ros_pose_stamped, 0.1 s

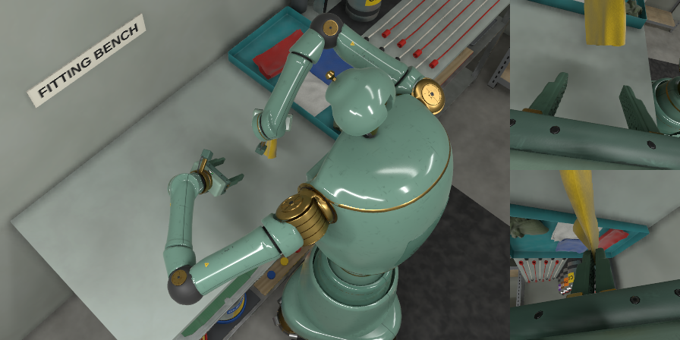R 437 -24 1004, 38 -56 -74, 83 56 0, 4. L 437 170 925, -1 -83 -55, -100 1 0, 70. Base. Camera -161 704 2330, 34 -36 -87, -72 -69 1
right_pose: {position: {x: 0.4370, y: -0.0242, z: 1.0038}, orientation: {x: 0.438, y: 0.823, z: -0.170, w: 0.319}}
right_gripper: {position: 0.0041}
left_pose: {position: {x: 0.4373, y: 0.1697, z: 0.9247}, orientation: {x: 0.619, y: -0.628, z: 0.332, w: 0.335}}
left_gripper: {position: 0.0702}
base: {forward: 0.0000, left: 0.0000, turn_left: 0.000}

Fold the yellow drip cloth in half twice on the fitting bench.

right_pose: {position: {x: 0.4308, y: -0.0311, z: 1.0020}, orientation: {x: 0.488, y: 0.794, z: -0.191, w: 0.308}}
right_gripper: {position: 0.0065}
left_pose: {position: {x: 0.4337, y: 0.1630, z: 0.9313}, orientation: {x: 0.623, y: -0.626, z: 0.330, w: 0.334}}
left_gripper: {position: 0.0662}
base: {forward: 0.0000, left: 0.0002, turn_left: 0.000}
